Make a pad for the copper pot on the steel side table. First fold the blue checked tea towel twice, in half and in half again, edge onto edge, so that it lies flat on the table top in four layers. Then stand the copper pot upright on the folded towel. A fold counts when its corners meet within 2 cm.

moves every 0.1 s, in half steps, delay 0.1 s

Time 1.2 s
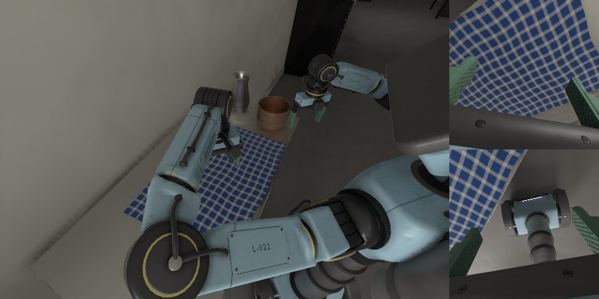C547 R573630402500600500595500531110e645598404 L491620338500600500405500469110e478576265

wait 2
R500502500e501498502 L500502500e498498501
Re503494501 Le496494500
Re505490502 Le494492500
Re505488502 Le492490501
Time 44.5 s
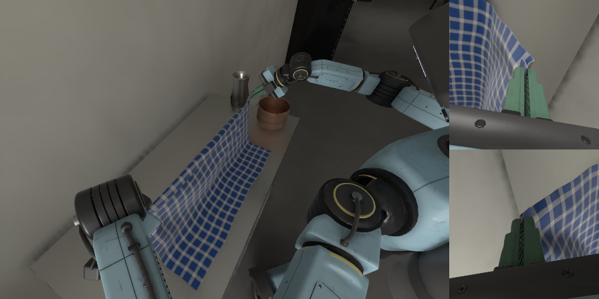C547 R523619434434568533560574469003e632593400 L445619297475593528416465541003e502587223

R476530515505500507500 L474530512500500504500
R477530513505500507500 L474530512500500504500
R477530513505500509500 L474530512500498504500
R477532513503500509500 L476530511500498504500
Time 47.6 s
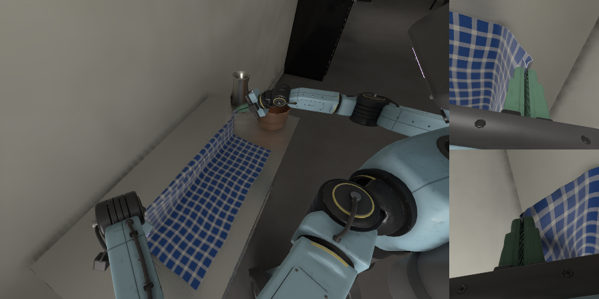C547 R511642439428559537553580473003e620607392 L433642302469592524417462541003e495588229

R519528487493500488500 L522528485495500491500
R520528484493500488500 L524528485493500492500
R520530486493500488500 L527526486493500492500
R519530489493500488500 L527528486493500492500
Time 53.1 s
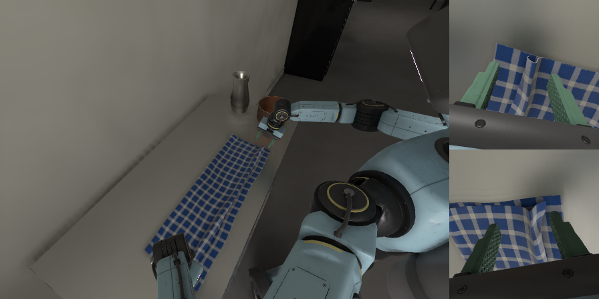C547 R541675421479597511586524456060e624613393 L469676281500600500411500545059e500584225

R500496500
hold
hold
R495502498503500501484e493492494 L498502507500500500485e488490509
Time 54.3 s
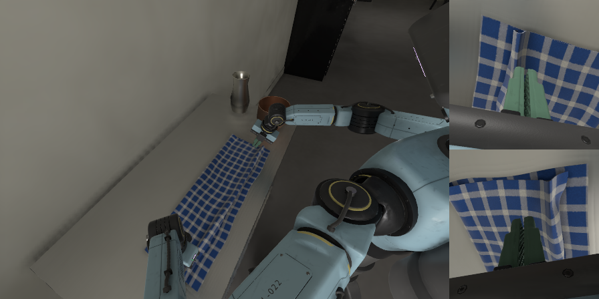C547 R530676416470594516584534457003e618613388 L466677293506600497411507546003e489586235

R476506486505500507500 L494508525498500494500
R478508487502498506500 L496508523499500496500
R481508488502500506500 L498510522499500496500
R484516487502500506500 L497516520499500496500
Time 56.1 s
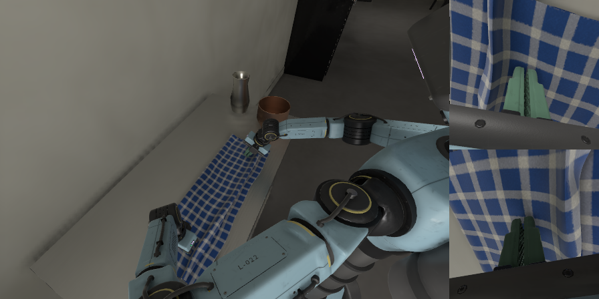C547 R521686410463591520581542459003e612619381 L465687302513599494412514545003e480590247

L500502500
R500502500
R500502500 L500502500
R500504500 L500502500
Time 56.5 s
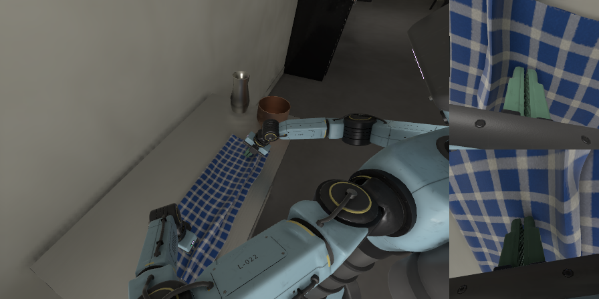C547 R521687410463591520581542459003e612619381 L465687302513599494412514545003e480590248

R500504500 L500502500
L498502501
L498502501
hold
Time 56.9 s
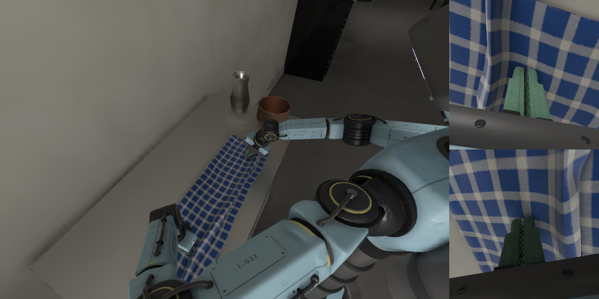C547 R521687410463591520581542459003e612619381 L465687302513599494412514545003e480590248

hold
L500500500
L500502500
hold
L500502500
L500504500
hold
L500504500
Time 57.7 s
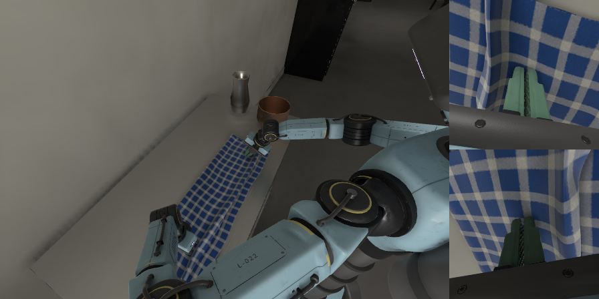C547 R521687410462591520581542459003e612619381 L465688302512599494412514545003e480590248

R505504496 L504504499
R511504494 L509504495
R517504494 L516502492
R521504492 L521502488
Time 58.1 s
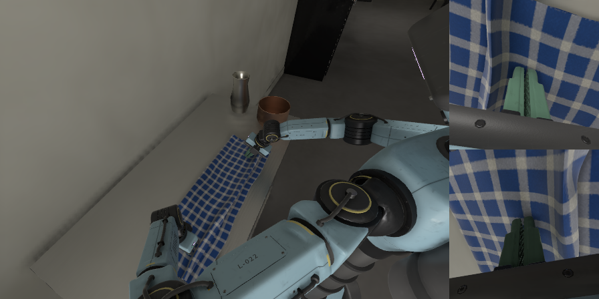C547 R523687409462590520581543459003e615620383 L466688301512599494412513545003e480590247

R522504490 L521504488
R522504490 L521504488
R522504490 L521502488
R522504490 L521502488
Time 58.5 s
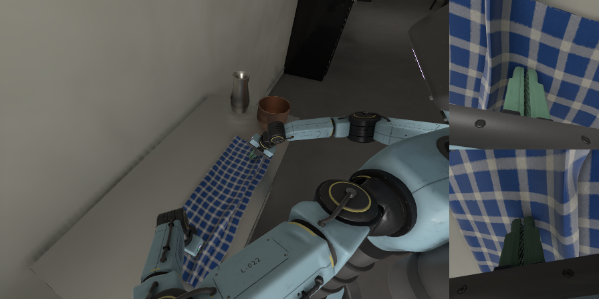C547 R527687407462590520581543459003e621621387 L471688299512599494412513545003e482589244

R522504490 L522504490
R522504490 L521504488
R522504490 L521502488
R522504490 L521502488
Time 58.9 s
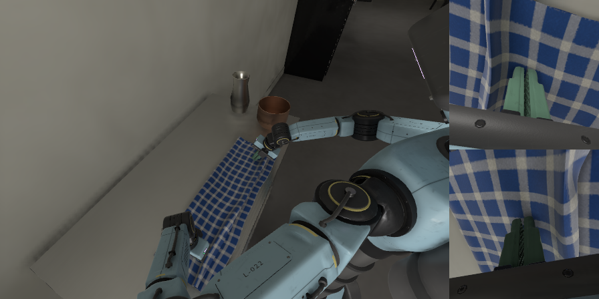C547 R532687405462590520581543459003e625621390 L475688297512599494412513545003e483588242

R518504491 L518504491
R514504493 L512504491
L507504495
L503504497
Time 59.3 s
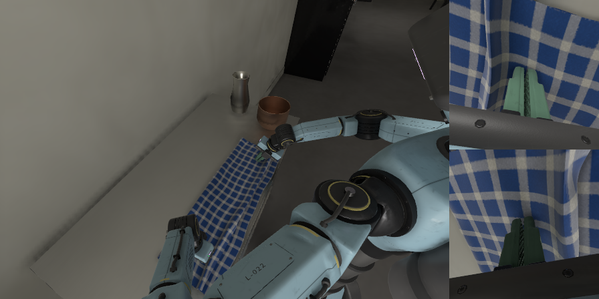C547 R535687403462590520581543459003e628622391 L478688295512599494412513545003e484587241

hold
hold
R504504499 L503502497
R508504497 L507504495
R513504495 L511504494
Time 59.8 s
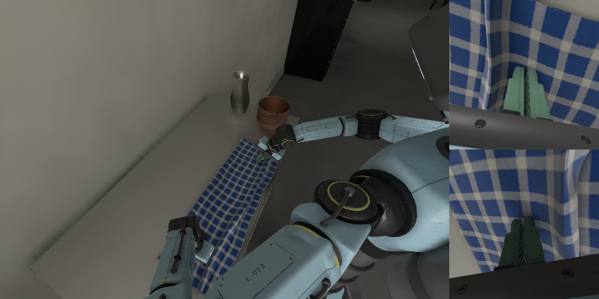C547 R535687403462590520581543459003e629622391 L478688295512599494412513545003e485587241

R516504492 L516502490
R520504491 L521502488
R524504489 L523504487
R524504489 L523504487
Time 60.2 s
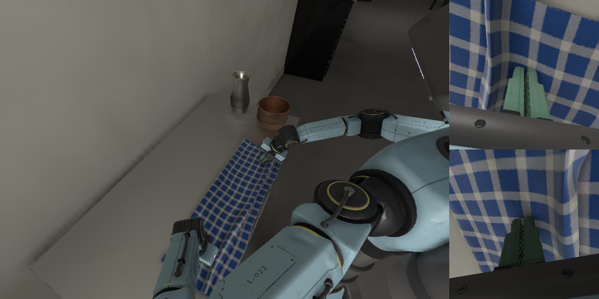C547 R539687401462590520581543459003e633622393 L482688293512599494412513545003e486586239

R524504489 L521502488
R523504487 L521502488
R524504489 L523504487
R524504489 L523502487
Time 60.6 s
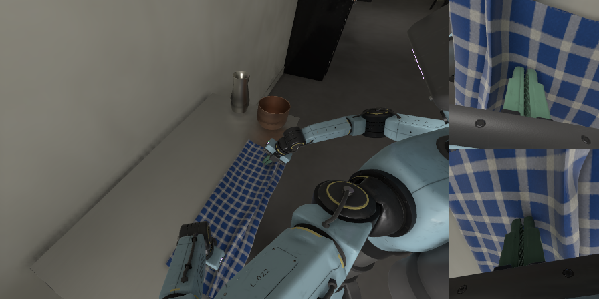C547 R544687399462590520581543459003e637623395 L487688290512599494412513545003e487585237

R524504489 L523502487
R522504490 L522504490
R524506489 L522502490
R524504489 L523502487
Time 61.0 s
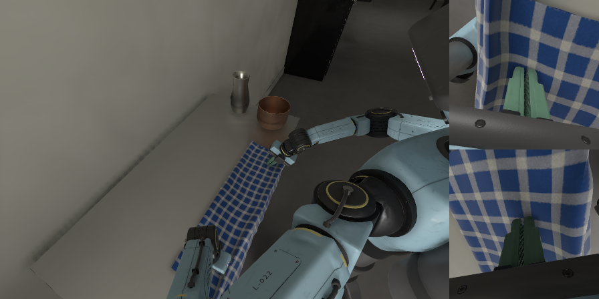C547 R548687396462590520581543459003e642623396 L492688288512599494412513545003e489584235

R524504489 L523502487
R524506489 L521502488
R521504488 L519502489
R520504491 L518502491
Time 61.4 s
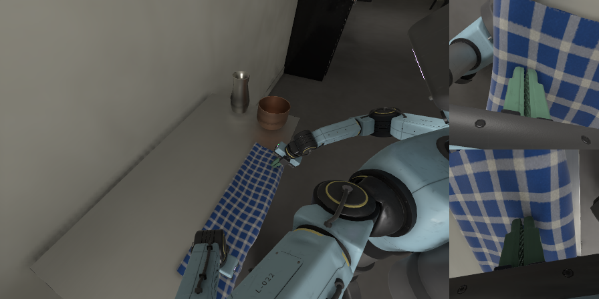C547 R553687394462590520581543459003e646624397 L496688286512599494412514545003e491583234

R514506493 L512502493
R509506497 L507502495
hold
hold
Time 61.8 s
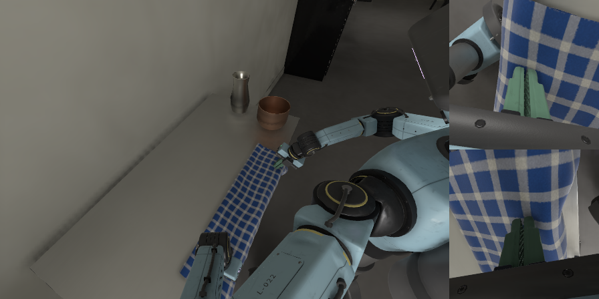C547 R554687393462590520581543459003e647624397 L498688285512599494412514545003e491582233

hold
hold
hold
hold
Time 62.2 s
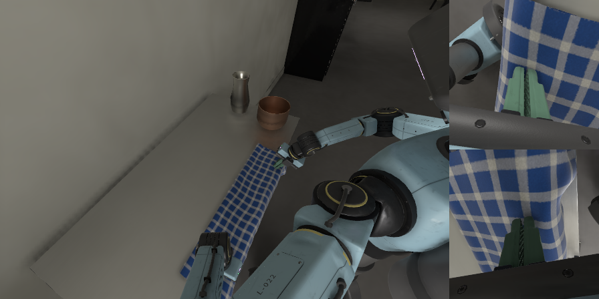C547 R555687393462590520581543459003e647624397 L498688285512599494412514545003e491582233

hold
hold
hold
hold
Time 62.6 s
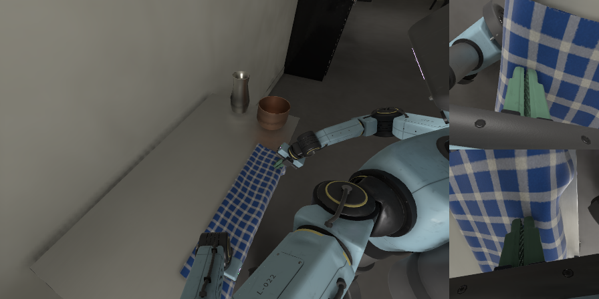C547 R555687393462590520581543459003e647624397 L498688285512599494412514545003e491582233

hold
hold
hold
hold
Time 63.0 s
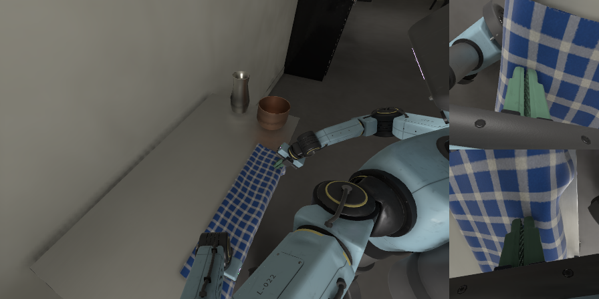C547 R555687393462590520581543459003e647624397 L498688285512599494412514545003e491582233

hold
hold
hold
hold
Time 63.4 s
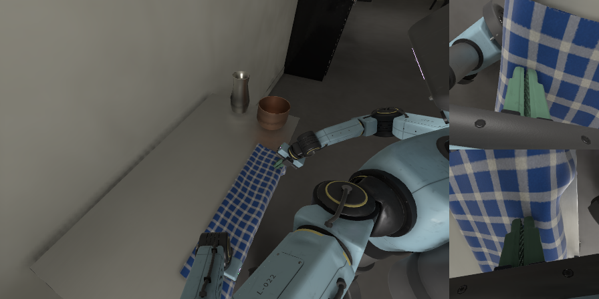C547 R555687393462590520581543459003e647624397 L498688285512599494412514545003e491582233

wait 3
R501504502 L499502503
R498504505 L496502506
R494504513 L492502512
R490504519 L489502517
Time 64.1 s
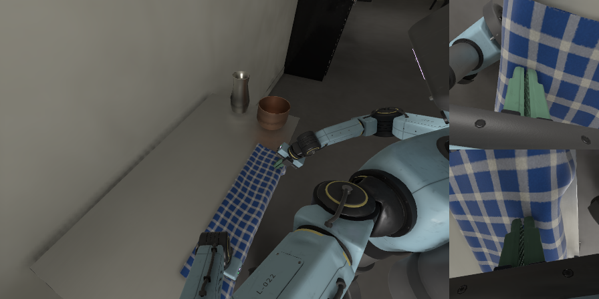C547 R554687394462591520581542459003e647624397 L498688286513599494412514545003e490583234

R489502521 L486502520
R489502521 L486502520
R489502521 L486502520
R488502519 L487502522
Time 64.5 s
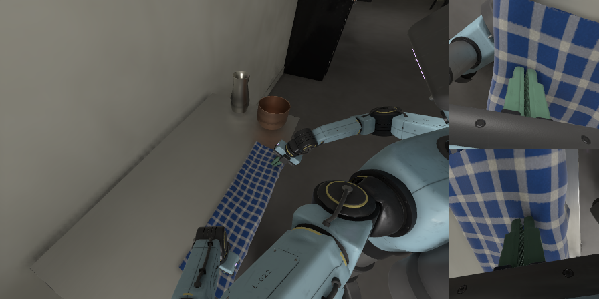C547 R552687398463591519581542459003e645623397 L495688289513599494412514545003e488584237

R488502519 L487502522
R487502522 L484502521
R487502522 L484502521
R488502519 L486502520
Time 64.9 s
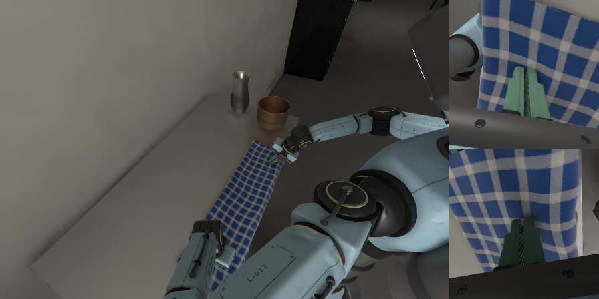C547 R549687402463591520581542459003e642622397 L493688293513599494412514545003e485585240

R489502517 L488502519
R492502514 L491502516
R495502510 L493502511
R498502505
